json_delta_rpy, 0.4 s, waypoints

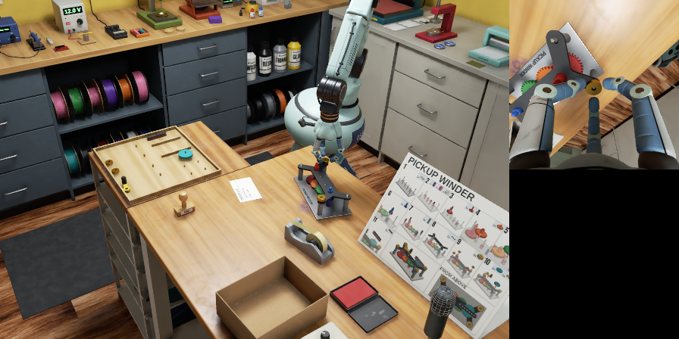R 53 -412 891, -1 2 -100, 39 92 1, 30, tips 0 -23 147, 20 12 147, -20 11 146. Base. Camera 539 -1807 1824, -40 73 -56, 88 48 1

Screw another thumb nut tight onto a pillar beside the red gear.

{"arm": {"position": {"x": -0.1, "y": 0.1, "z": -6.4}, "rotation": {"roll": 0.1, "pitch": 0.0, "yaw": 4.9}, "thumb": {"thumb_x": 0.0, "thumb_y": 0.4, "thumb_z": 0.0}, "index": {"index_x": -0.2, "index_y": 0.0, "index_z": 0.0}, "middle": {"middle_x": -0.3, "middle_y": 0.3, "middle_z": 0.0}}}
